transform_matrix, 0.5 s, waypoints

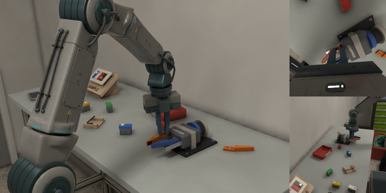R 525 97 74, 1 0 -100, 85 -52 1, 13. Camera -204 -649 550, 63 71 -33, 73 -68 -7
matrix: 0.521 0.854 0.013 0.525 0.854 -0.521 0.005 0.097 0.011 0.009 -1.000 0.074; gripper: 0.013

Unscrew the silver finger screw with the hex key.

matrix: 0.894 0.448 0.007 0.526 0.448 -0.894 0.002 0.096 0.007 0.002 -1.000 0.072; gripper: 0.000
